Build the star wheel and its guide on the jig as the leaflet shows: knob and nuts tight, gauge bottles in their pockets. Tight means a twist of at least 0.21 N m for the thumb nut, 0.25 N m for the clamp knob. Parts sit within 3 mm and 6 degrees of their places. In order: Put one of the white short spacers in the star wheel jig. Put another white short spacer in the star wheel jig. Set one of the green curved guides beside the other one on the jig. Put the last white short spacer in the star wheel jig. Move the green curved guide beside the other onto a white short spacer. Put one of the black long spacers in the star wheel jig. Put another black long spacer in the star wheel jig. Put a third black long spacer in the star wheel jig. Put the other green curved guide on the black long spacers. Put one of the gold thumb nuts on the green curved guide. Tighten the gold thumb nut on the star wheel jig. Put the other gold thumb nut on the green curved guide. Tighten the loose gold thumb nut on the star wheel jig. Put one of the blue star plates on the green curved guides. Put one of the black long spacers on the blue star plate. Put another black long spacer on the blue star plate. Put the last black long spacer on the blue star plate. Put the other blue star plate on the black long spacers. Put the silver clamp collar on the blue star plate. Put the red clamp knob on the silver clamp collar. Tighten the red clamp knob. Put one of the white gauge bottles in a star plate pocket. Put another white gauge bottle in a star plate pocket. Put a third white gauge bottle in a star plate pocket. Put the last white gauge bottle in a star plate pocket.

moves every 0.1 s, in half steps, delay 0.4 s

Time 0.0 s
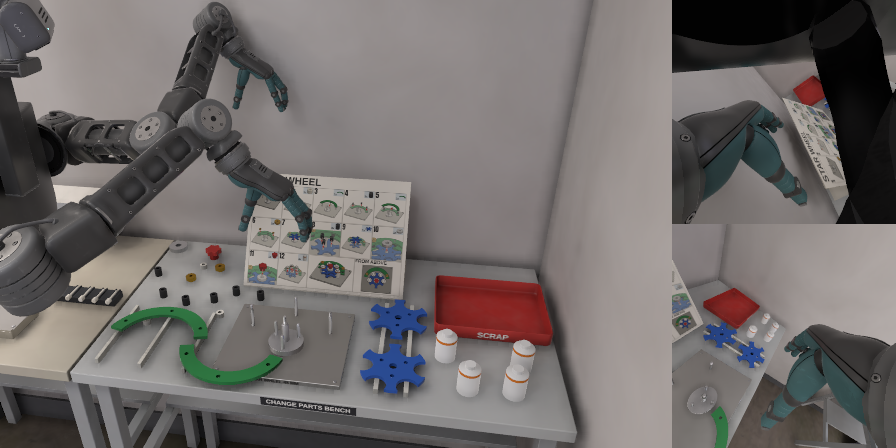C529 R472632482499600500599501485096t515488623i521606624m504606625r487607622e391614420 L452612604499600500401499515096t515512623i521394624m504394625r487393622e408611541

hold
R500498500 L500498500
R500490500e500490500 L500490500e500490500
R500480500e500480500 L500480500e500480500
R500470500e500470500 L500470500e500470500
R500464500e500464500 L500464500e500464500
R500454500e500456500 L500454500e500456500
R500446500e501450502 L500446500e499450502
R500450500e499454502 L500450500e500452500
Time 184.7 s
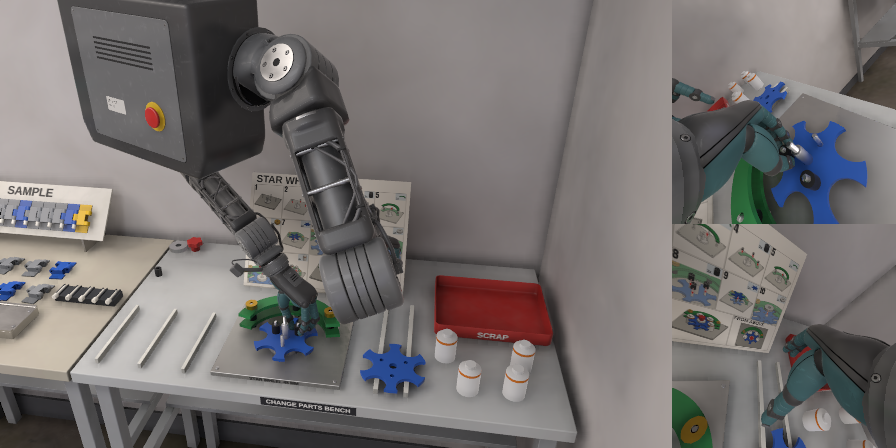C529 R522685524500600501563500578096t515491624i523603625m506604625r490540566e509615415 L479710510502600498412502547014t515469624i524440626m506439626r490458556e401629587

L498478501500498500500
L493456504500494500500r500500503
L473444521500486500500
L447444538500476500500r500500501e424492530
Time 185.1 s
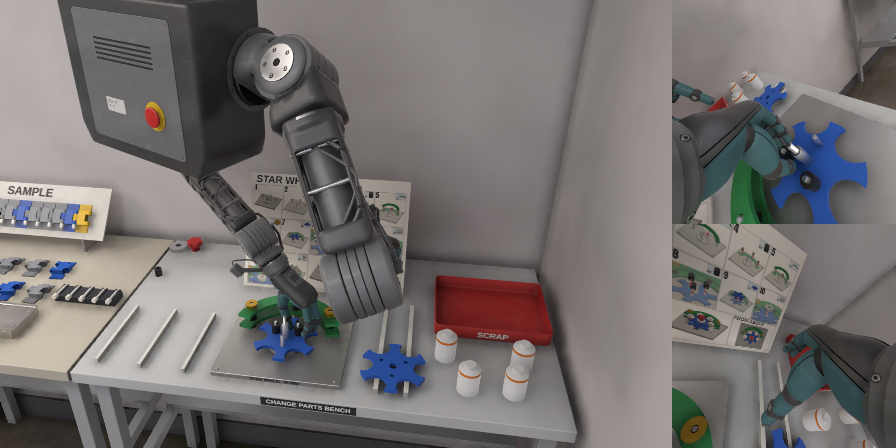C529 R522685523500600501563500578096t515491624i523603625m506604625r490540566e509615415 L479710510502600498412502547026t515474624i524433626m506433625r490459561e401629586

L421456556499468502500e392488526
L405468567499462502500e373480520
L397480573500460500500e364468514
L396488575500462500500e368458509
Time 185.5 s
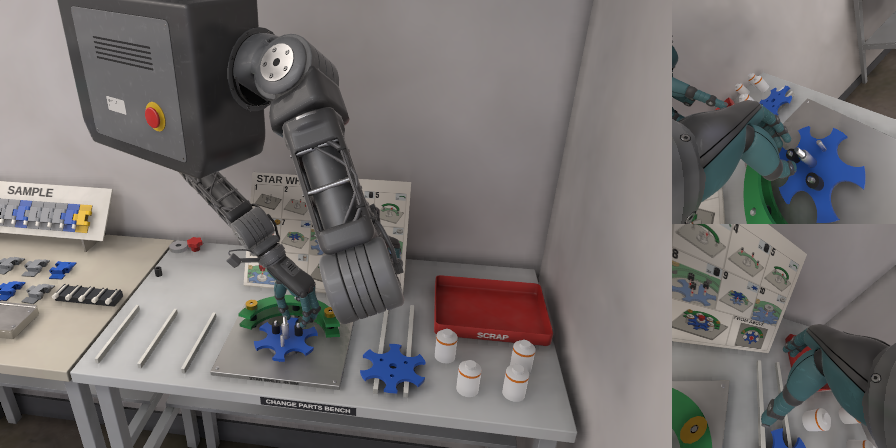C529 R522685523500600501563500578096t515491624i523603625m506604625r490540566e509615415 L477702511502600498410503543031t515476624i524430626m507430626r490460565e397628589

L397492573499462502500e374450502
L397496573501462502500e384440499
L394500575502462501500e392432497
L396502575502462501500e403426496
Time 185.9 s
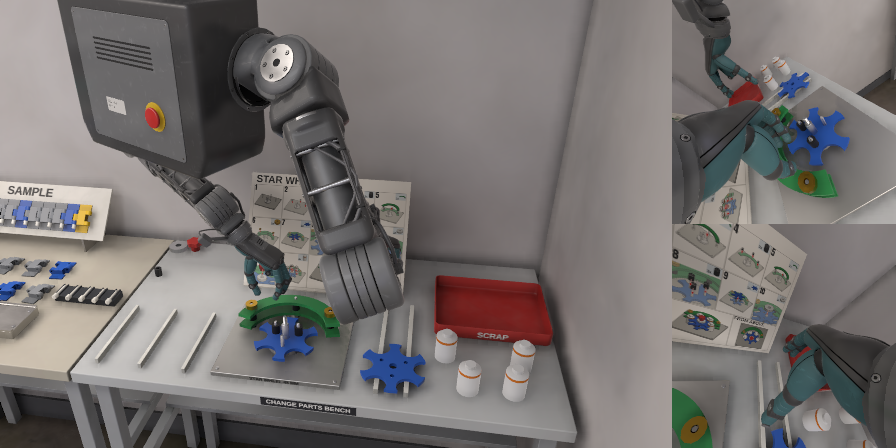C529 R522685524499600501563500578096t515491624i523603625m506604625r490540566e509615415 L458695525502600498402502518031t515476624i524430626m507430626r490460566e372624594

L397504573500462500500e418422496
L397504573500462500500
L396508575501462502500
L397510573501462502500
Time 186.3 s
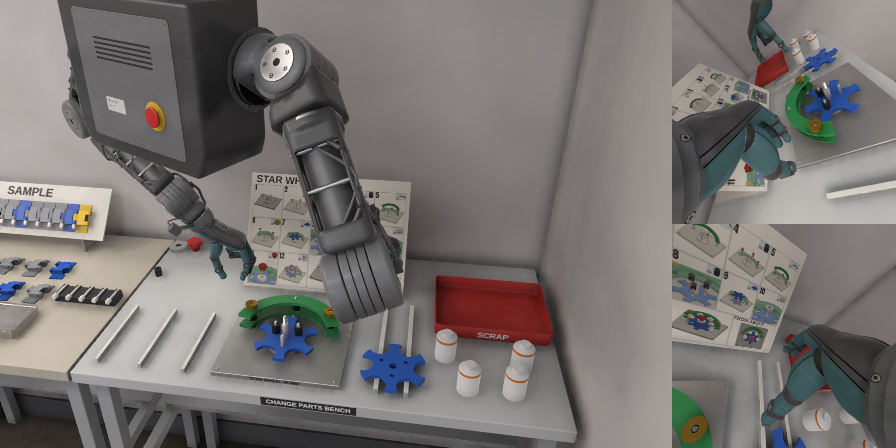C529 R522685523499600501563500578096t515491624i523603625m506604625r490540566e509615415 L436693541501600499400501491031t515476624i524430626m507430626r490460566e347611595

L399514572500462500500
L399520572500462500500
L400530570499462502500
L405538567501462502500
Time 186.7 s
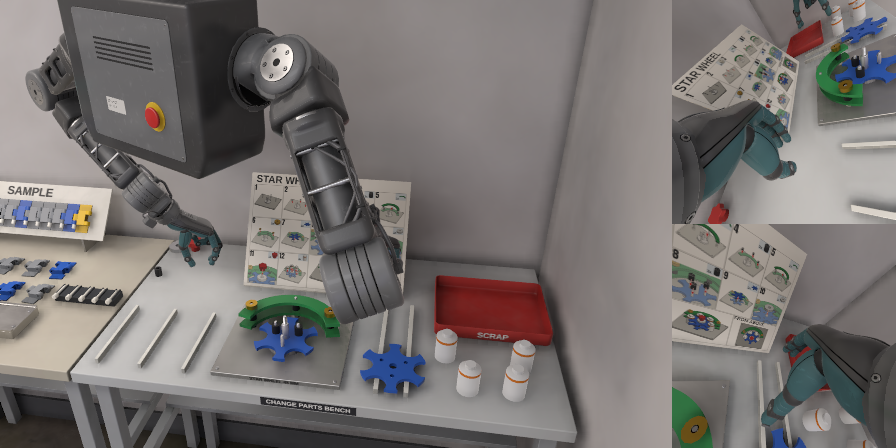C529 R522685524499600501563500578096t515491624i523603625m506604625r490540566e509615415 L411694559501600500408500460031t515476624i524430626m507430626r490460566e329590594

L420546558502466501500
L441554543500472500500
L467552526500478500500
L484544512499486502500e513534500
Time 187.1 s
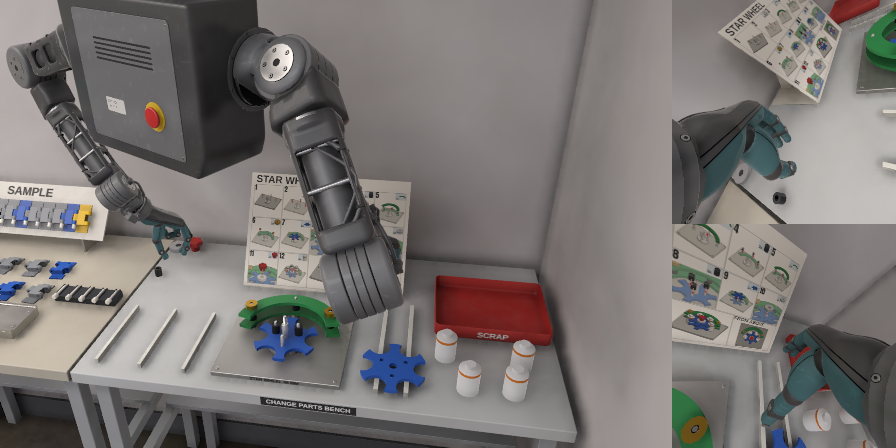C529 R522685524500600501563500578096t515491624i523603625m506604625r490540566e509615415 L390699575500600499423500437031t515476624i524430626m507430626r490460566e324581594

L495526503501492502500
hold
hold
hold
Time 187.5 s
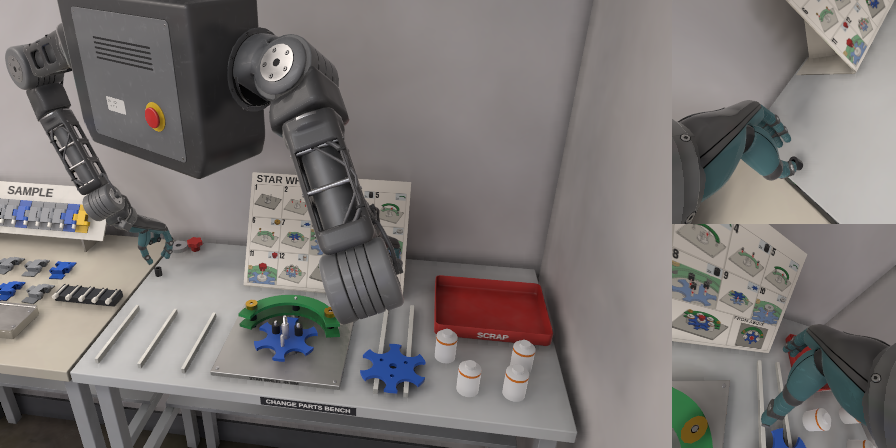C529 R522685524500600501563500578096t515491624i523603625m506604625r490540566e509615415 L379710583500600500436500423031t515476624i524430626m506430626r490460566e325586593

L498518501
L498532501t500495500i500506500m500506500
L500532500
L500520500t500495500i500507500m500506500
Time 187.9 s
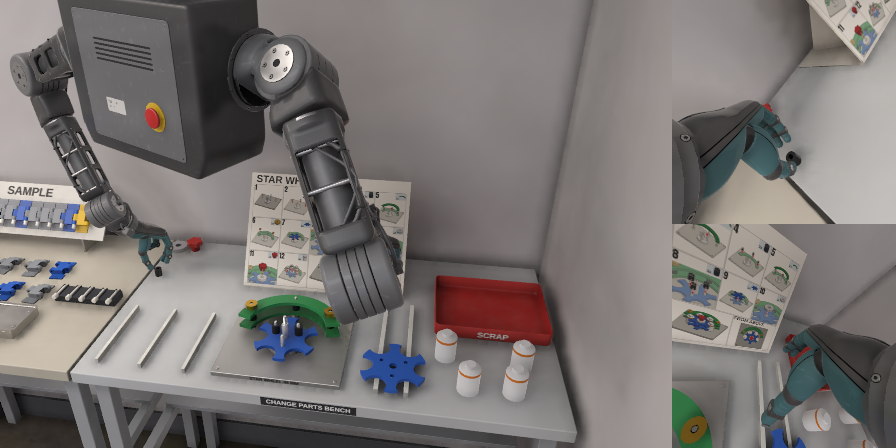C529 R522685524500600501563500578096t515491624i523603625m506604625r490540566e509615415 L379712583500600500438500422031t515476624i524430626m507430626r490460566e326587593

L498510499t500495500i500507500m500506500
Lt500496500i500507500m500506500
L500500500t500496500i499507500m500506500
Lt500500499m500506500
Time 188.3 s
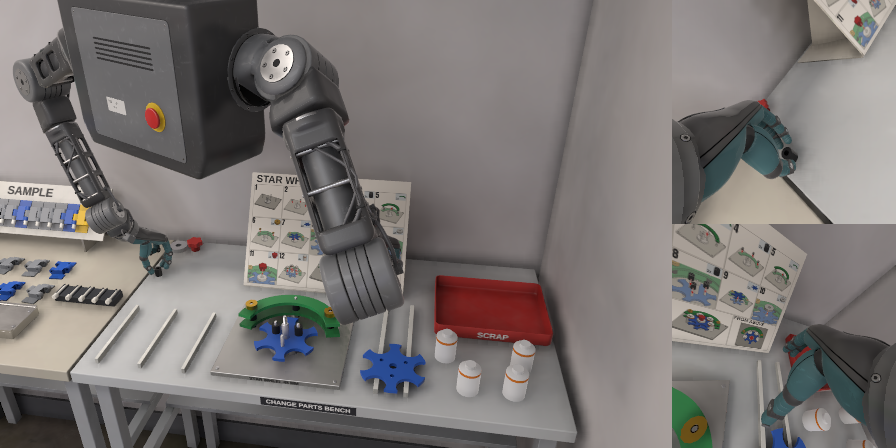C529 R522685523500600500563500578096t515491624i523603625m506604625r490540566e509615415 L378717583500600500438500422023t515472624i524435626m506434626r490460566e327591592

Lt501496499i499503499m500502499
Lt501490497i499504498m500502498r500500498
L500496500500502500500t501485496i499504498m499503497r500500497
L500476500500504500500i499505498r500500497
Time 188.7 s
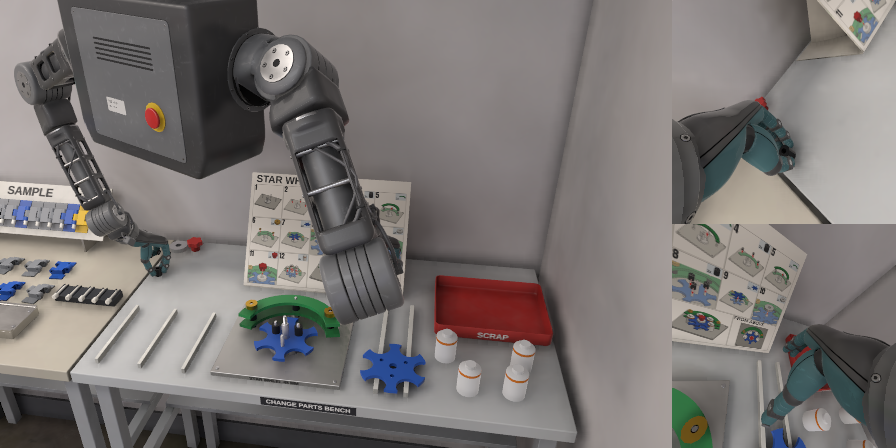C529 R522685524500600501563500578096t515491624i523603625m506604625r490540566e509615415 L378718583499600500438500422013t515469625i524442626m507441626r490460566e328592592

L503452497500508500500i499507498m500506498r500500497
L515428486500520500500t502489497i499508497r500500497
L533416472498532499500r500500497
L556420452498542499500
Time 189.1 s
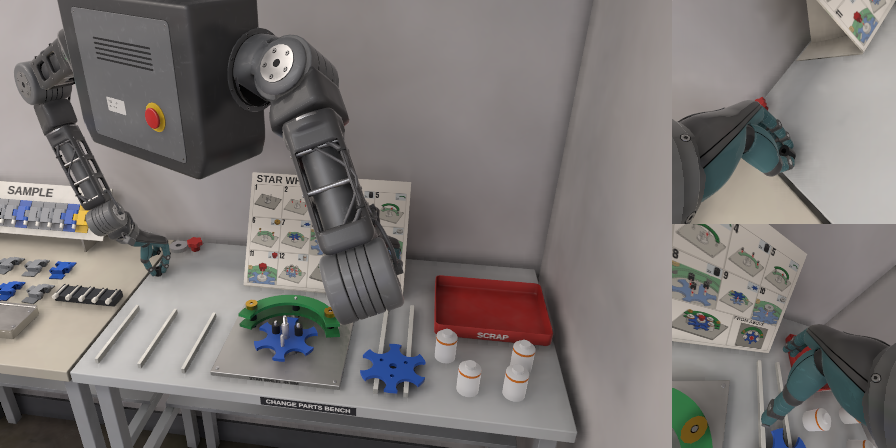C529 R522685523500600501563500578096t515491624i523603625m506604625r490540566e509615415 L378718583499600500437500422011t515468624i524443626m506442625r490460564e328592592

L576430435501546498500i498506498r500499497
L588446422501546498500
L594460417498546499500
L596470416498548499500r500499498
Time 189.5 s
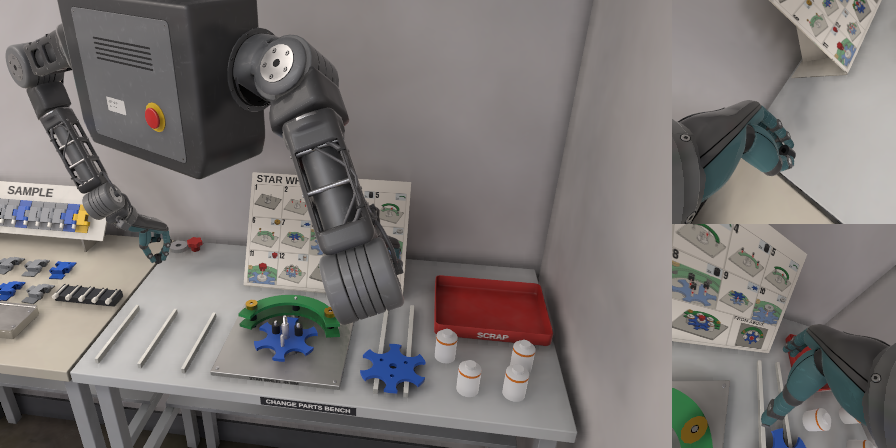C529 R522685524500600501563500578096t515491624i523603625m506604625r490540566e509615415 L382704580499600500427499432010t515467624i525443626m507442626r490460561e324580594

L597476414499548498500e531562507
L597484412501548498500
L599490415500548500500r500499499
L597492412498548499500
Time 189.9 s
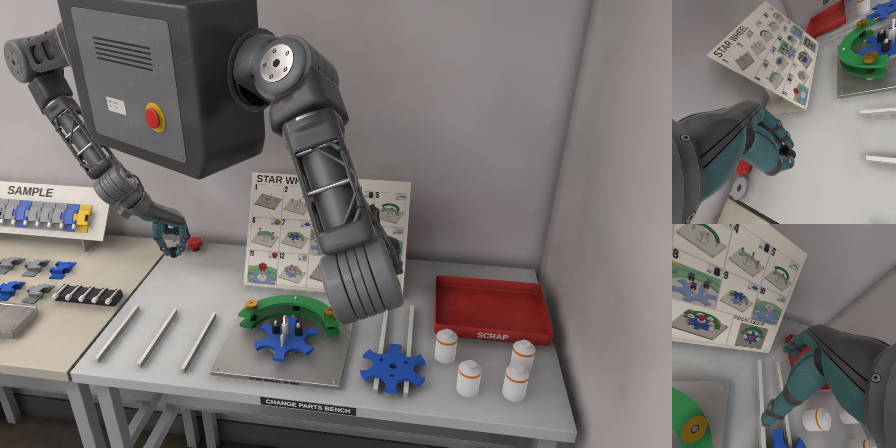C529 R522685523500600501563500578096t515491624i523603625m506604625r490540566e509615415 L399692564499600500409499460010t515467624i524443626m507442626r490459558e325580594

L599494413500548500500e592590513
L597498412500548500500e612588515
L599502413500548500500e628580511
L597506414500548500500e638570506
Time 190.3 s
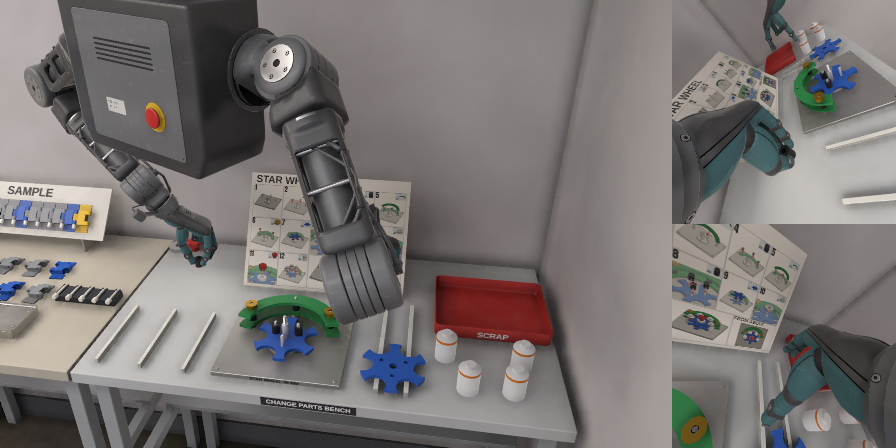C529 R522685524500600500563500578096t515491624i523603625m506604625r490540566e509615415 L420688546500600500400500493010t515467624i524443626m507442626r490458556e333596595

L597508414498546499500e650556501
L597514414498546499500e658542495
L594520417498546499500e659526485
L582530429500542500500e642512478
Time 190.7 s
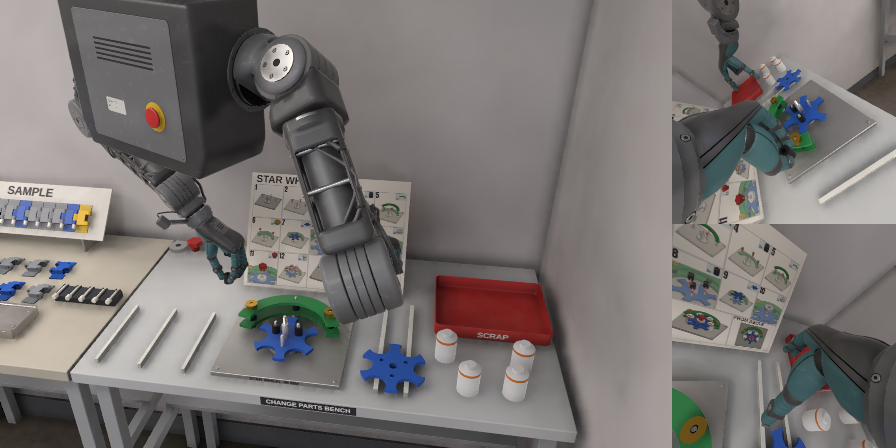C529 R522685524500600500563500578096t515491624i523603625m506604625r490540566e509615415 L440688527500600499404500528010t515467624i524443626m507442626r490457555e356615597

L565540442500536500500e618502475
L542544465498526499500e579498480
L522542484498516499500e543496488
L506526495498508499500
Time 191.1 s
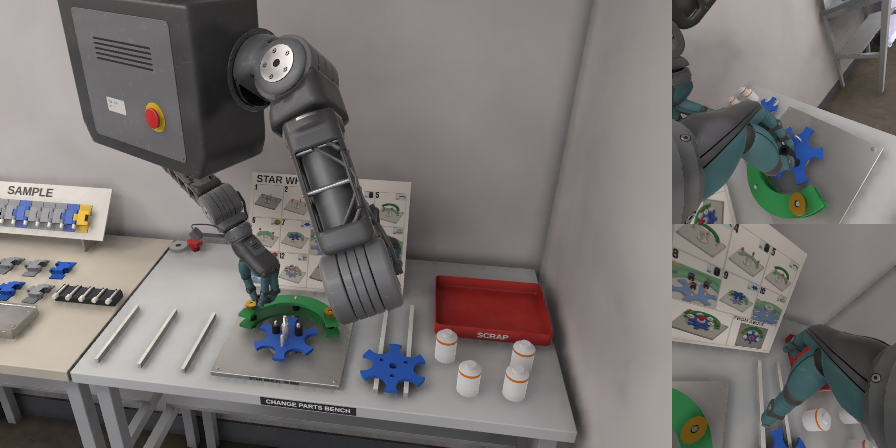C529 R522685524500600500563500578096t515491624i523603625m506604625r490540566e509615415 L461691508500600499419501559010t515467624i524443626m507442626r490457555e389625595

hold
hold
L498502501
hold
